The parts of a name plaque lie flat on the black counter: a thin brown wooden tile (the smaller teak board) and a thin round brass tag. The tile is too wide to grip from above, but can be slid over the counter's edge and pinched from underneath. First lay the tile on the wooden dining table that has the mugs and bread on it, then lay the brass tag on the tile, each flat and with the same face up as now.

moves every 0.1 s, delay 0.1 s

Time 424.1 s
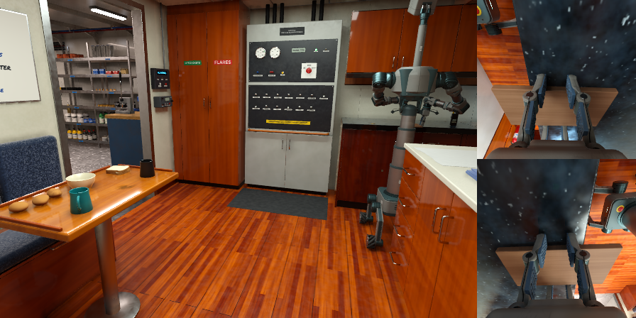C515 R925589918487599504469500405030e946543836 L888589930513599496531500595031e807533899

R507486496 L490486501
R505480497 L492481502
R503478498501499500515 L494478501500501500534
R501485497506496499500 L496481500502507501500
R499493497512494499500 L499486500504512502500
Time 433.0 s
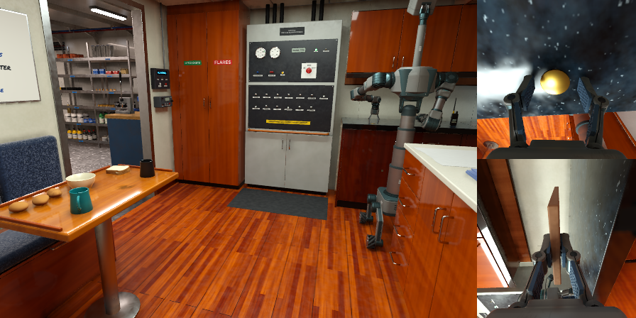C515 R905570903532500595500600499010e854570778 L830590956501600503591500459065e764523911

L500501499500500499490
hold
L501502498500500500481
hold
hold
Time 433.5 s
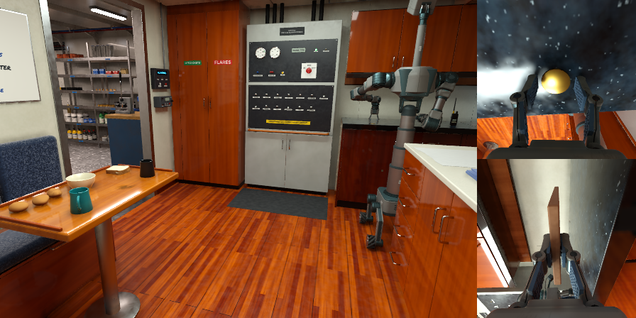C515 R905570903532500595500600500010e854570778 L831589956501600503591500459043e764522911

hold
hold
L500505499500500499495
R500498499501500499500 L500504499
R500498500499500494500 L500499499
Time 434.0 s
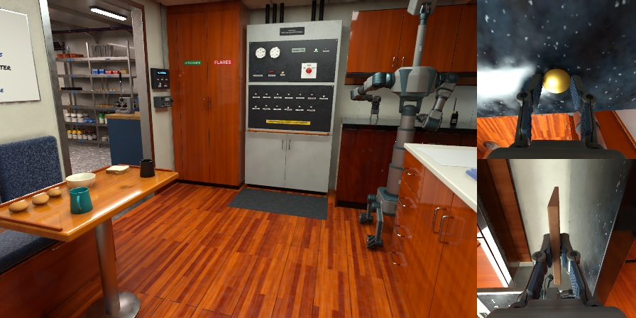C515 R905570902532500595500600500010e855570778 L831589956502600503591500459042e764522911

R501499500496500486500 L500491499500500500500
R501498500493500477500 L500478499e497487504
R500498498491500469500 L499466498
R499497497488500463500e502501500 L492459497502498499500
R500498498486500458500e497500502 L483455496505497498500
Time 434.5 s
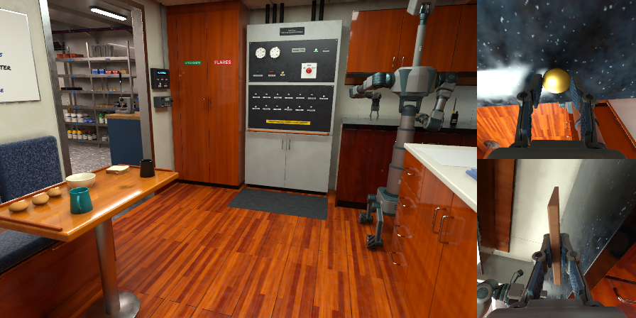C515 R905570903532500595546587485010e857571777 L829577956502600505591500460042e759516912

R500498499486500454500 L470456496508495497500
R499498499485500452500e502501501 L461462495510492496500
R499498498484500452500e497500503 L458465495512491496500
R500498498485500452500e498500503 L458466495512492496500
R501499499485500452500 L464470495510493497500
